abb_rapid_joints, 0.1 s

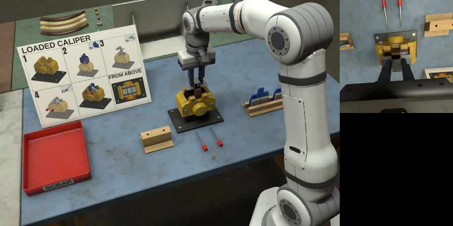R joints 35 18 98 0 64 11, 472 -294 992, 0 0 -100, 72 69 0, 23. Torso joints 405. Base. Camera 162 482 1661, 34 -63 -70, -90 -44 -4
MoveAbsJ [35.4,17.8,98.5,-0.1,63.8,10.6], vmax, fine, tool0;
g_MoveTo 22.5;
Set_torso [405.0];
Set_base [0.0,0.0,0.0];

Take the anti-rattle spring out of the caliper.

MoveAbsJ [36.1,15.0,97.9,-0.1,67.2,10.0], vmax, fine, tool0;
g_MoveTo 20.4;
Set_base [-0.1,0.0,0.0];
